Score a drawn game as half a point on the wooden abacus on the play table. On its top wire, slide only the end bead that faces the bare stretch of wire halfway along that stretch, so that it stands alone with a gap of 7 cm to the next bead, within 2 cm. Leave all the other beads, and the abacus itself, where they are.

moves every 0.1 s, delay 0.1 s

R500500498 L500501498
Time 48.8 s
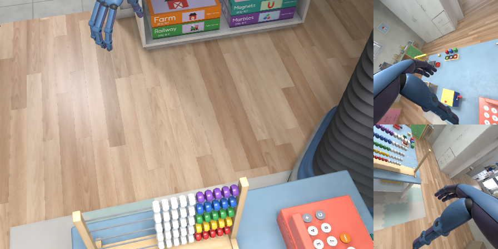C554 R460675455500600500447500415116t515473639i523611642m506611642r489611637e524602582 L579643311500600500553500585116t515527639i523389642m506389642r489389637e685670315

Ri499500500m500498500 L500501498
Ri497500500m499475498r500488501
Ri495500500m499442479r499450491
Ri494500500m500434453r500428464
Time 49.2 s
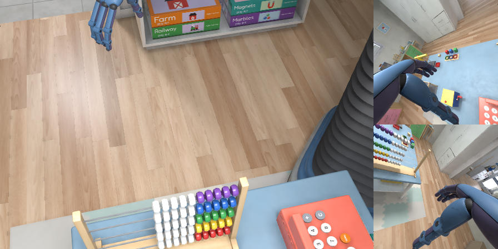C554 R460675455500600500447500415106t515473639i520611642m505578637r489589637e524602582 L579643311500600500553500585116t515527639i523389642m506389642r489389637e685670315

Ri495500500m501456451r502441437
Rm502484465r502474447
hold
Rm500499492r501500493
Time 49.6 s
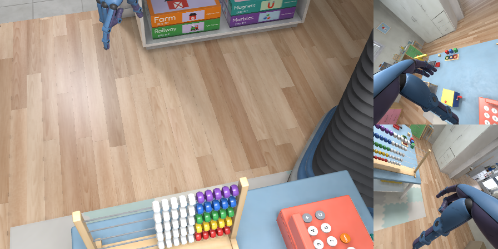C554 R460675455500600500447500415085t515473639i515611642m507535584r491531573e524602582 L579643311500600500553500585116t515527639i523389642m506389642r489389637e685670315

Rt500501500r500500498
R502500490500498500500t500503501i500496500
R505500477499496500500t500509503i500491501m500500499r500500498
R507501462499493500500t500506502i500499500m500500501r500501500
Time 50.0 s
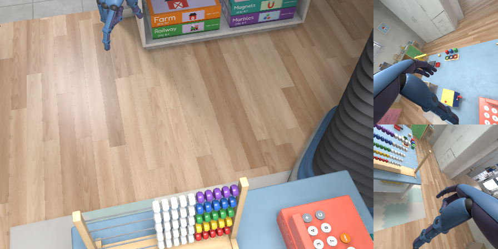C554 R461675451500600499449499414078t515477640i515606642m506534580r491531570e522605580 L579643311500600500553500585116t515527639i523389642m506389642r489389637e685670315

R509500451499490501500i500499500
R511500447498489501500t500503500i500497499r500500501
R512500450498490500500i500496500
R511500454498491500500t500505501i500496500m500500499
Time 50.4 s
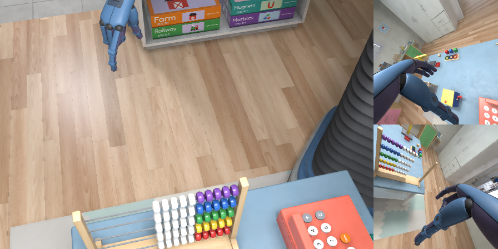C554 R465674432500600497462497408072t515482641i515603642m506534581r491532571e509628570 L579643311500600500553500585116t515527639i523389642m506389642r489389637e685670315

R509501460498492500500t500505500i500495500
R508501464498493501500t500504500e485560469
R507500467499494501500t500505499i500497500
R508501463499493501500t499501501i500498500
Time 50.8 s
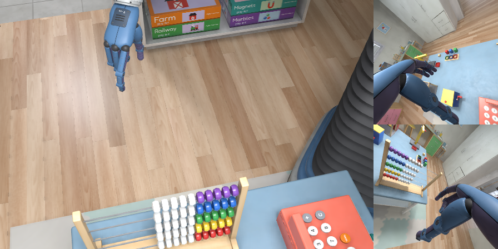C554 R468675417500600494472495404062t515488642i515598642m506534580r491531571e500659554 L579643311500600500553500585116t515527639i523389642m506389642r489389637e685670315

R509504454498491500500t500502499i500495500
R510505446498489500500t500501499i500495500
R510504444498489501500t500503499i500495500
R511503445498489501500t500502500i500495500
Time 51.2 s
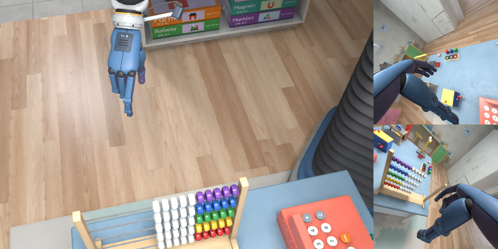C554 R472676396501600492486492401057t515491641i515592642m506534580r491531571e496677530 L579643311500600500553500585116t515527639i523389642m506389642r489389637e685670315

R512504446498489501500t500502500i500495500
R513506445498489501500t500506498i500495500 L500501499
R513508445498489501500t500510500i500495500
R513508445497489500500t500511501i500495500
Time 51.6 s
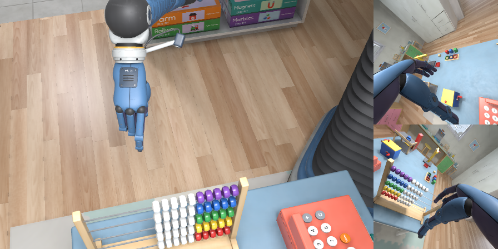C554 R477678374502599489502489401049t515496642i515585642m506534580r491531571e496685506 L579643311500600500553500585116t515527639i523389642m506389642r489389637e685670315

R513508445497489500500t500505501i500495500
R512509448498490501500t500504501i500495500
R511511454498491501500t500505501i500495500
R508511464498493501500t500505500i500495500 L501501499
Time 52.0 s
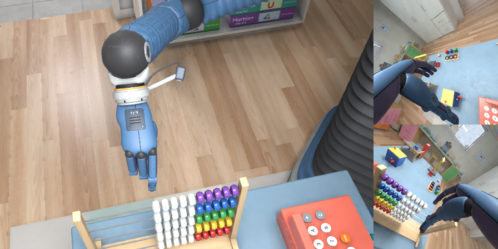C554 R481681355503599487515487402040t515502643i515580642m506534580r491531571e498689489 L579643311500600500553500585116t515527639i523389642m506389642r489389637e685670315

R505509475498495501500i500495500
R503505485499497500500t499500500i500499500
Rt499507501i500493499m500500499r500500498
Rt499502500i500499500m500500501r500500499
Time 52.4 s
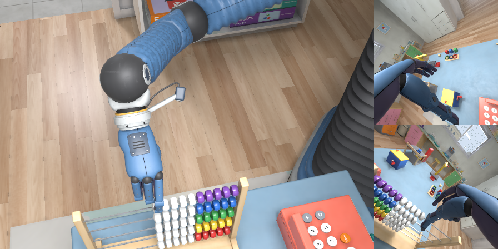C554 R483684346504599486522485404034t516506644i515575642m506535580r491531571e500690479 L579643311500600500553500585116t515527639i523389642m506389642r489389637e685670315

R500501499t499504501i500496500m500499500
Rt499500500i500502501m500499501r500500501
Ri500502500 L500501498
hold
R500502498
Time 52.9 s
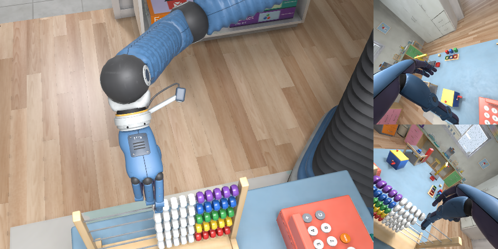C554 R483684346504599485522485404031t515508644i515574642m506535580r491531570e500691478 L579643311500600500553500585116t515527639i523389642m506389642r489389637e685670315

hold
hold
hold
R500510499i500499500
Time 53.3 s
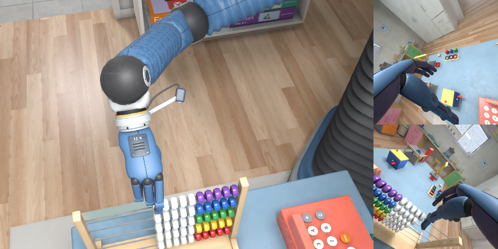C554 R483684345504599485522485404031t515508644i515574642m506535580r491531570e500691478 L579643311500600500553500585116t515527639i523389642m506389642r489389637e685670315

R500520499t500503500i500496499
R500525498t500516502i501485497m501499498r500500497e501507511
R500521497t500502500i500498500m501499500r501500500
R501516497t499501499i500500501r500500501
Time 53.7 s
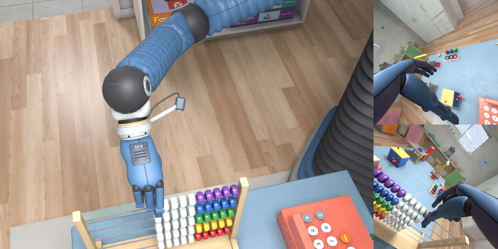C554 R483692345504599486522485404019t516516645i516564640m506536579r491531569e501693480 L579643311500600500553500585116t515527639i523389642m506389642r489389637e685670315

R501512498t498502499i499500502
R501507498t499509500i500495501m500499501
R500504498t499511500
R499502497t498505500i500495500
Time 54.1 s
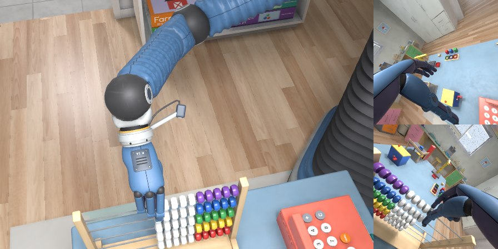C554 R484696345504599485522485404017t517518645i515563643m506536580r491531571e501695481 L579643311500600500553500585116t515527639i523389642m506389642r489389637e685670315

R498501497t498505500
R494501497t499508500i501492497m500498499r500500498
R490501496t500517500i502486494m500499496r500500496
R482501494t500523500i502482493m500500496
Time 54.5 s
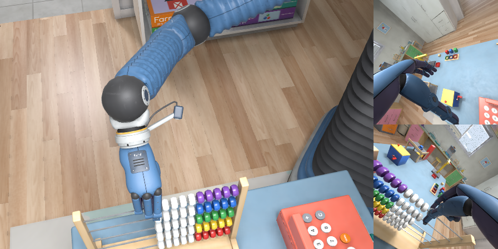C554 R482696344504599486522485404012t516520645i516559641m506536579r491532569e501695480 L579643311500600500553500585116t515527639i523389642m506389642r489389637e685670315

R476501493m500500496r500501496
R472501492t500523499m500500496r500501496
R473501491t500521499
R478501492t500520499m501500496r500501497
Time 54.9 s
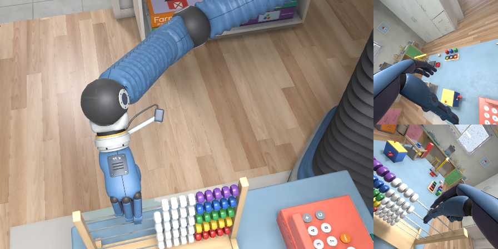C554 R470696342504599486522485404010t516522645i516559642m506537576r491533563e501692475 L579643311500600500553500585116t515527639i523389642m506389642r489389637e685670315

R485501495t500518500i501484494m501500496r500501497
R493501497t500517500i501485495r500501497 L500501499
Rt500516500i501486495m500500496r500501497
R500501498
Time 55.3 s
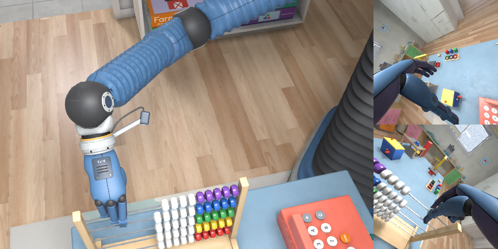C554 R466696341504599486522485404011t516522645i515558642m507537574r491534560e501691473 L579643311500600500553500585116t515527639i523389642m506389642r489389637e685670315

Rt500515500i502487495m500500496r500502498
Ri502488495m500500496
Rt500511500i501491497m500500497
R500500498t500504500i500497499m501500500r500499501
R501498499t500499500i499501500m500500502
R501496499i500501500
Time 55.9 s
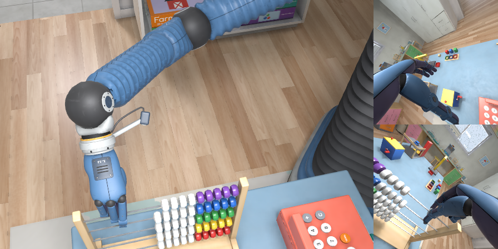C554 R466696341504599486522485404012t516521645i515559642m506537571r491536558e501691472 L579643311500600500553500585116t515527639i523389642m506389642r489389637e685670315

R501492500
R500483502
R499473505t499498500i500503500m500499501r500499502
R498462510t499494499i500507500m500498504r500498506
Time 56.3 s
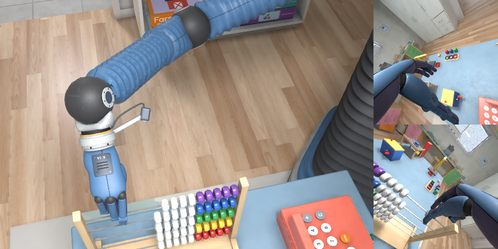C554 R467690342504599485522485404013t516520645i515560642m506537572r491535559e500688473 L579643311500600500553500585116t515527639i523389642m506389642r489389637e685670315

R497458515t499497499i500504500m500498505r500497508
R495463520t499496499i500505500m501498505r500499507
R493473521t499493499i500506500m501499505r500499505
R495485514t499490499i500509500
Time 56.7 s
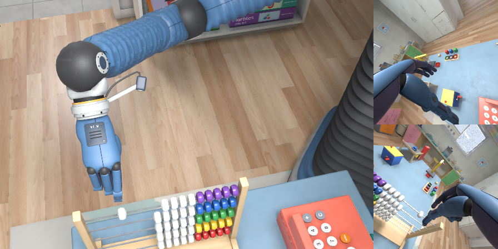C554 R465676348504599485522485404019t516516644i515566642m506535576r491532567e498683475 L579643311500600500553500585116t515527639i523389642m506389642r489389637e685670315

R498496504500500500500t498488499i500510501m500500503r500500502
Rt498488498i500511500m500500503r500500501
Rt498492499i500507500
Rt499497500
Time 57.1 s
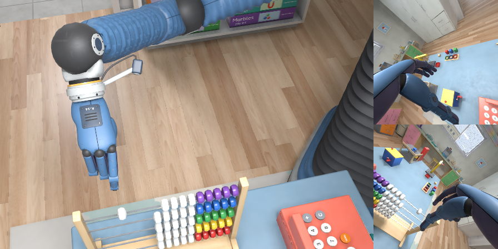C554 R464672352504599485522485404040t516502643i515580642m506535579r491532570e497681477 L579643311500600500553500585116t515527639i523389642m506389642r489389637e685670315

Rt499500500
hold
hold
hold
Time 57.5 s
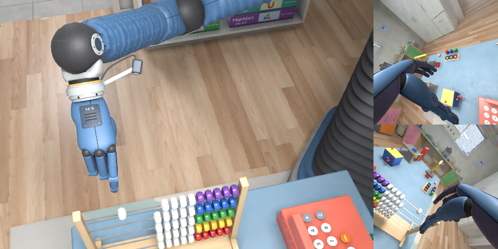C554 R464672352504599485522485404042t515501643i515582642m506535580r491531570e497681477 L579643311500600500553500585116t515527639i523389642m506389642r489389637e685670315

hold
hold
hold
hold
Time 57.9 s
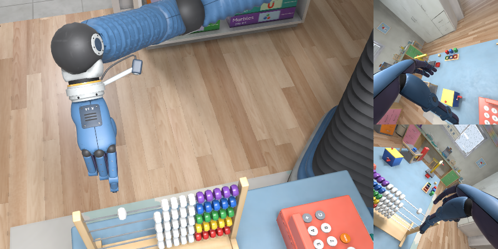C554 R464672352504599485522485404042t515501643i515582642m506535580r491531570e497681477 L579643311500600500553500585116t515527639i523389642m506389642r489389637e685670315

done
